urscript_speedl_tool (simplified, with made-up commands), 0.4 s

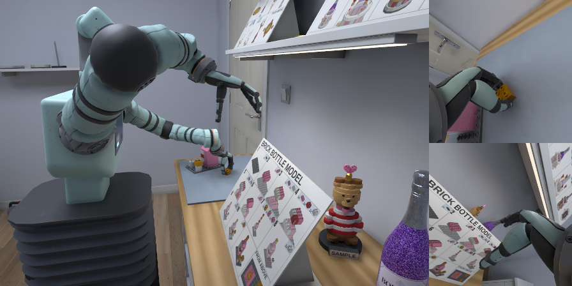R 55 121 642, 21 95 -23, 97 -23 -7, 81, tips 13 -10 103, 18 89 104, 3 89 105. L 49 480 1146, 0 100 0, -63 0 -78, 27, tips 13 -19 104, 18 -59 105, 3 -59 105. Base. Camera 504, 0 29 96, 100 2 0

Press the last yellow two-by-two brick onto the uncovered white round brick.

right: speedl(in_tool([0.000, 0.000, 0.000, 0.00, 0.00, 0.00]), a=5)
right: rq_move(0)
right: set_thumb([0.000, 0.000, 0.000])
right: set_index([0.000, 0.000, 0.000])
right: set_middle([0.000, 0.000, 0.000])
left: speedl(in_tool([0.000, 0.000, -0.023, 0.00, 0.00, 0.00]), a=5)
left: rq_move(215)
left: set_thumb([-0.001, 0.014, 0.004])
left: set_index([0.000, -0.009, 0.002])
left: set_middle([0.001, -0.004, 0.000])
set_base([0.000, 0.000, 0.000])
